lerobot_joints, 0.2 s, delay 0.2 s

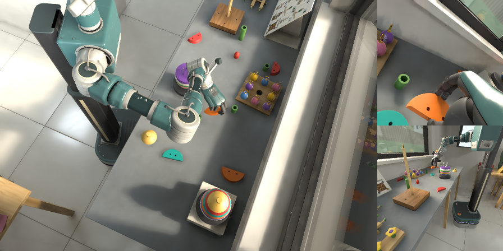R joints 84 25 -110 107 45 -100 132, 522 -75 892, 8 -8 -99, 71 -69 11, 43, tips 15 18 124, 24 76 125, 7 76 126, -10 43 56, -22 42 51. Torso joints 727. Base. Camera 384 -653 2061, 1 38 -93, 100 5 4
{"j1.pos": 83.9, "j2.pos": 25.2, "j3.pos": -110.0, "j4.pos": 107.0, "j5.pos": 44.9, "j6.pos": -99.6, "j7.pos": 132.3, "grip.pos": 45, "thumb_x.pos": 15.1, "thumb_y.pos": 17.7, "thumb_z.pos": 124.3, "index_x.pos": 23.6, "index_y.pos": 75.7, "index_z.pos": 125.3, "middle_x.pos": 6.6, "middle_y.pos": 76.0, "middle_z.pos": 125.6, "ring_x.pos": -10.1, "ring_y.pos": 43.4, "ring_z.pos": 55.7, "little_x.pos": -21.7, "little_y.pos": 41.8, "little_z.pos": 50.7, "t1.pos": 727.3, "forward.pos": 0.0, "left.pos": 0.0, "turn_left.pos": 0.0}

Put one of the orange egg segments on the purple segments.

{"j1.pos": 87.9, "j2.pos": 23.9, "j3.pos": -108.3, "j4.pos": 112.8, "j5.pos": 47.7, "j6.pos": -102.2, "j7.pos": 130.2, "grip.pos": 29, "thumb_x.pos": 16.1, "thumb_y.pos": 37.6, "thumb_z.pos": 120.4, "index_x.pos": 22.6, "index_y.pos": 66.4, "index_z.pos": 123.6, "middle_x.pos": 6.2, "middle_y.pos": 65.7, "middle_z.pos": 122.3, "ring_x.pos": -10.2, "ring_y.pos": 43.6, "ring_z.pos": 55.6, "little_x.pos": -22.1, "little_y.pos": 41.8, "little_z.pos": 50.7, "t1.pos": 729.4, "forward.pos": 0.0, "left.pos": 0.1, "turn_left.pos": 0.0}
